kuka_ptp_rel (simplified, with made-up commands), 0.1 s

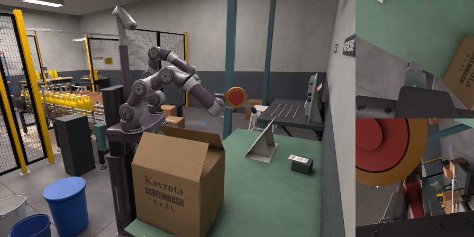R joints 6 35 19 76 -95 -94 -34, 526 -5 563, 0 100 -2, -12 -2 -99, 26. L joints 0 -14 19 117 0 37 0, 398 198 500, 35 -1 -94, -1 -100 1, 0. Torso joints 817. Base. Camera 623 -1183 806, -27 92 -29, 96 27 -3

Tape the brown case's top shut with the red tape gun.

R: PTP_REL {A1 -0.19, A2 -0.17, A3 0.04, A4 0.15, A5 0.06, A6 0.20, A7 -0.03}
R: GRIP(0.0)
L: PTP_REL {A1 0.42, A2 -0.09, A3 0.02, A4 0.10, A5 0.39, A6 -0.07, A7 -0.68}
SET_base({forward 2.4, left -22.0, turn_left -2.20})
